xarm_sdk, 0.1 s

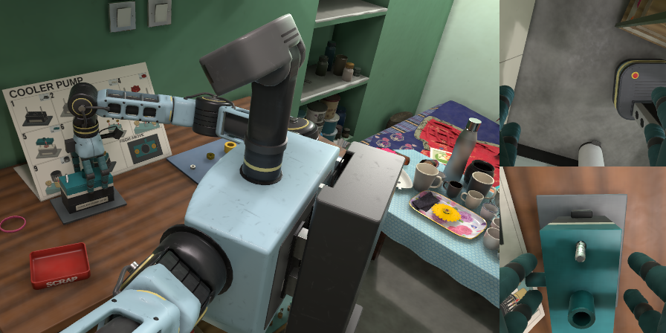R 580 -165 86, 0 -1 -100, -89 46 -1, 76, tips 19 -46 131, 19 46 131, -19 46 131, -19 -46 131. L 337 472 221, 0 0 -100, 0 -100 0, 112, tips 19 66 131, 19 -66 131, -19 -66 131, -19 66 131. Base. Camera -160 576 811, 32 -78 -55, -89 -44 11
right.set_servo_cartesian([580.4, -164.9, 86.3, -179.6, -0.1, -117.5])
right.set_gripper_position(580)
right.move_thumb(18.5, -46.2, 131.1)
right.move_index(18.6, 46.2, 131.3)
right.move_middle(-18.6, 45.9, 131.0)
right.move_ring(-18.6, -45.9, 130.8)
left.set_servo_cartesian([337.3, 471.9, 220.7, 179.9, 0.1, 0.0])
left.set_gripper_position(850)
left.move_thumb(18.6, 66.1, 131.0)
left.move_index(18.6, -66.1, 131.0)
left.move_middle(-18.6, -66.1, 131.0)
left.move_ring(-18.6, 66.1, 131.0)
base.move(0.0, 0.0, 0.0)

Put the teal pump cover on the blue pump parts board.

right.set_servo_cartesian([580.4, -165.0, 86.3, -179.7, -0.1, -117.5])
right.set_gripper_position(547)
right.move_thumb(18.5, -41.3, 131.1)
right.move_index(18.6, 42.2, 131.3)
right.move_middle(-18.6, 40.9, 131.0)
right.move_ring(-18.6, -39.9, 130.8)
left.set_servo_cartesian([337.5, 472.0, 220.5, 179.9, 0.1, -0.1])
base.move(0.1, 0.0, 0.0)
